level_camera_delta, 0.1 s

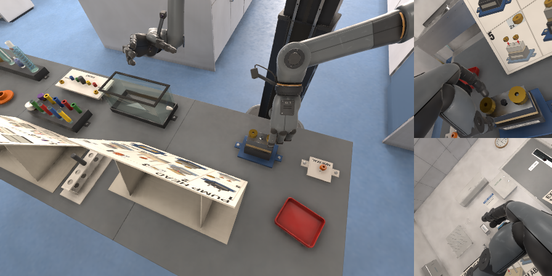R -181 342 515, 59 -16 -79, -77 -42 -48, 96, tips 17 -13 122, 29 106 123, 6 107 125, -18 107 121. L 153 529 325, 1 100 0, 13 0 99, 20, tips 15 -21 123, 26 -72 125, 6 -44 71, -13 -41 63. Base. Camera 1420, -7 85 53, 100 8 0

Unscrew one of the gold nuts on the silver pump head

R498501499500500500500 L498500497501556501492t502495501i499505500m500500504r500500504 B500500500
